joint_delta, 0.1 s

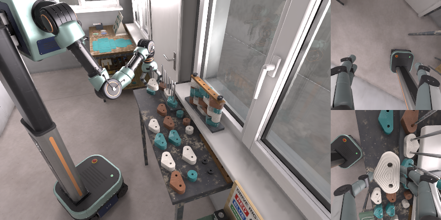R joints 6 23 110 23 -108 42, 456 -337 173, 11 -2 -99, 82 -56 10, 52, tips 0 -35 145, 12 35 147, -12 35 146. L joints 5 23 112 25 -115 99, 424 326 176, 0 0 -100, 0 -100 0, 126, tips 0 75 145, 12 -74 147, -12 -74 147. Torso joints 943. Base. Camera -295 -1039 782, 61 49 -62, 62 -78 0

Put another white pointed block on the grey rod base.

R569450473447465473485t500523494i500482497m500482497 L500500500501500500500 B500500500
